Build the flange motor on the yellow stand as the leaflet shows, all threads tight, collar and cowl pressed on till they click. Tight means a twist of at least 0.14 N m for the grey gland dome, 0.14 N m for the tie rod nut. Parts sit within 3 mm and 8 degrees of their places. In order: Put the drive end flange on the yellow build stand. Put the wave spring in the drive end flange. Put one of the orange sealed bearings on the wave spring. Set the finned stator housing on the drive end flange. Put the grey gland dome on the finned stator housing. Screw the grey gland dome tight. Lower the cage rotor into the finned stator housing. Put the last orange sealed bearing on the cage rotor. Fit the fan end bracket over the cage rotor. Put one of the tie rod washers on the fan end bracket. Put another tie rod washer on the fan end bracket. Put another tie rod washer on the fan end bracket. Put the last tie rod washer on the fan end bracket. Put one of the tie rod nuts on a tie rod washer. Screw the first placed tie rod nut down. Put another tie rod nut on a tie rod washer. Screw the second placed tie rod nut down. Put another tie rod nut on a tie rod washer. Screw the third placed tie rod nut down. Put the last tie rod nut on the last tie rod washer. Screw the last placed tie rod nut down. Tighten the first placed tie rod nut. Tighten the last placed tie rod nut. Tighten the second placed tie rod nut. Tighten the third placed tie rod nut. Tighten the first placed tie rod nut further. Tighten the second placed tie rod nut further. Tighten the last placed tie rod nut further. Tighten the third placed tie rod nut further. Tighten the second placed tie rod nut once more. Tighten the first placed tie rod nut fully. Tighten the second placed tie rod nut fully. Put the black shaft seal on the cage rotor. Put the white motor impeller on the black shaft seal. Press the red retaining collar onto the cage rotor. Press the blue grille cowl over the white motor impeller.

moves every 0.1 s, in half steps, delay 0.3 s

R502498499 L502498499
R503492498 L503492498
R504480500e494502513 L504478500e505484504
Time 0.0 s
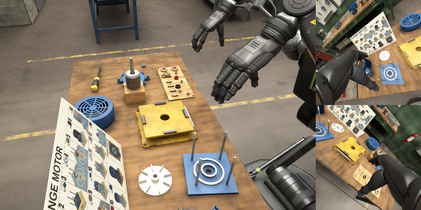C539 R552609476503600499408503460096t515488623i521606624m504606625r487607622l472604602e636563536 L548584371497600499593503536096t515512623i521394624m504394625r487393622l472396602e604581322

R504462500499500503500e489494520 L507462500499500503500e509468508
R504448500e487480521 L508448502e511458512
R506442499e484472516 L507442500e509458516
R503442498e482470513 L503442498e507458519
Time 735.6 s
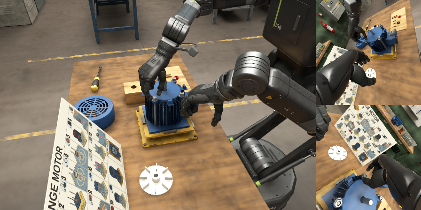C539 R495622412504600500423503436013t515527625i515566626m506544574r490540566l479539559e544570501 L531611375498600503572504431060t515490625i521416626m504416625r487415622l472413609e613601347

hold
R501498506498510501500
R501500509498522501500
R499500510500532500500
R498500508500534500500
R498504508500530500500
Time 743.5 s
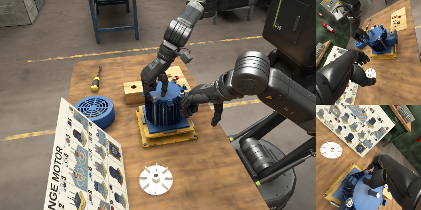C539 R497625414516599503408516464014t515527624i515569626m507544575r490540566l479539560e547569493 L531611375497600503572504431060t515490625i521416626m504416625r487415622l472413609e613601347

hold
hold
hold
hold
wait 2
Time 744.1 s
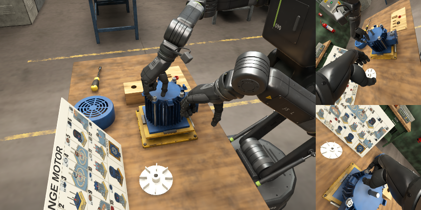C539 R497625414516599503408516464015t515527625i515569626m507544575r490540566l479539560e547569493 L531611375498600503572504431060t515490625i521416626m504416625r487415622l472413609e613601347

hold
hold
hold
hold
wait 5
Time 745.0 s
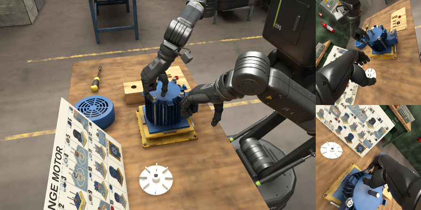C539 R497625414516599503408516464015t515527625i515569626m507544575r490540566l478539560e547569493 L531611375498600503572504431060t515490625i521416626m504416625r487415622l472413609e613601347

hold
hold
hold
hold
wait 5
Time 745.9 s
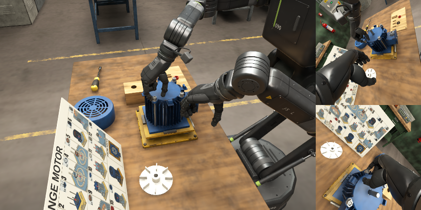C539 R497625414516599503408516464015t515527625i515569626m507544575r490540566l479539560e547569493 L531611375498600503572504431060t515490625i521416626m504416625r487415622l472413609e613601347

hold
hold
hold
hold
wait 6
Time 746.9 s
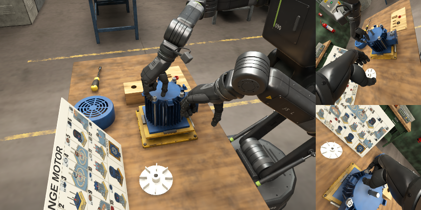C539 R497625414516599503408516464015t515527625i515569626m507544575r490540566l479539560e547569493 L531611375498600503572504431060t515490625i521416626m504416625r487415622l472413609e613601347

hold
hold
hold
hold
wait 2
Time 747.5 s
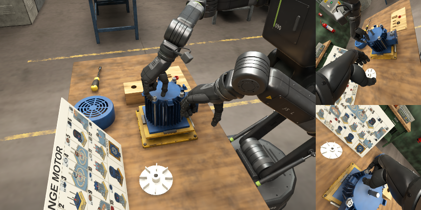C539 R497625414516599503408516464015t515527625i515569626m507544575r490540566l479539560e547569493 L531611375498600503572504431060t515490625i521416626m504416625r487415622l472413609e613601347

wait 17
R507500500
R510500501
R513500502
R514502501
R514504501
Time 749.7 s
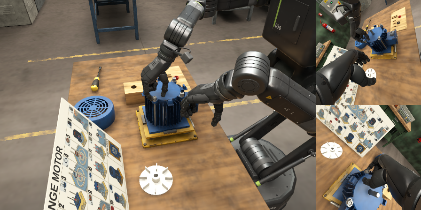C539 R498625414516599503408516464015t515527625i515569626m507544575r490540566l478539560e547569493 L531611375498600503572504431060t515490625i521416626m504416625r487415622l472413609e613601347

hold
hold
hold
hold
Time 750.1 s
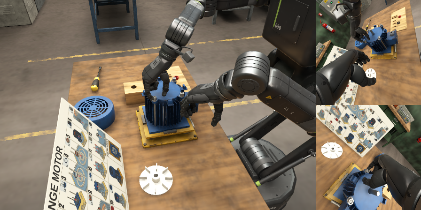C539 R499624414516599503408516464016t515527625i515572626m507544575r490540566l478539560e546569494 L531611375498600503572504431060t515490625i521416626m504416625r487415622l472413609e613601347

hold
hold
hold
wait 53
R507506500501498497500
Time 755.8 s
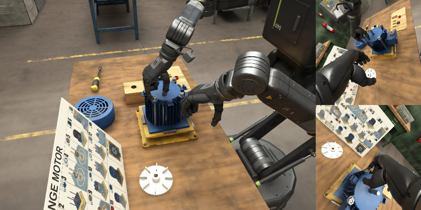C539 R499624414516599503408516464016t515527625i515572626m507544575r490540566l478539560e546569494 L531611375498600503572504431060t515490625i521416626m504416625r487415622l472413609e613601347

R507506500501492497500
R506506499499488498500
R507504500499484498500
R508504502501480497500
R508504502501478497500
R509504499499478498500
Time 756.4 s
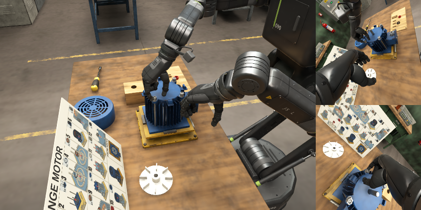C539 R498625414515599504411516458016t515527625i515571626m507544575r490540566l478539560e546570495 L531611375498600503572504431060t515490625i521416626m504416625r487415622l472413609e613601347

R510504501499478498500
R510504501499480498500
R509504499501486497500
R511504498
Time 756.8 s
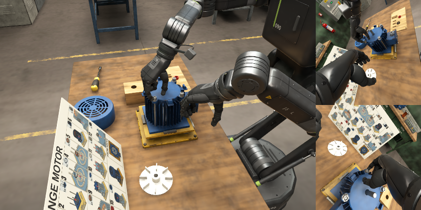C539 R498625414515599506418516446016t515527625i515571626m507544575r490540566l478539560e545570497 L531611375498600503572504431060t515490625i521416626m504416625r487415622l472413609e613601347

hold
hold
R512506497499498498500
hold
